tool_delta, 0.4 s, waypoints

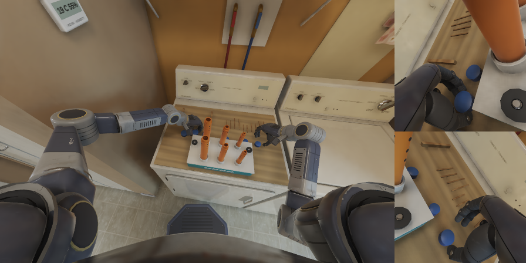R 332 585 356, 0 100 0, -35 0 94, 42, tips 15 18 124, 23 75 125, 6 75 125, -10 40 66, -21 39 60. L -13 625 433, -1 100 0, -82 -1 -58, 33, tips 15 -22 125, 23 -71 126, 7 -71 126, -10 -40 66, -21 -39 60. Base. Head 0 55. Camera 1565, 0 82 57, 100 0 0

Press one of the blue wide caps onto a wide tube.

R499500500500500500499t500500500i500500500m500500500r500500499l500500500 L501500492501500500482t502478494i499510497m499509496r500500497l501500497 B500500500 E499500
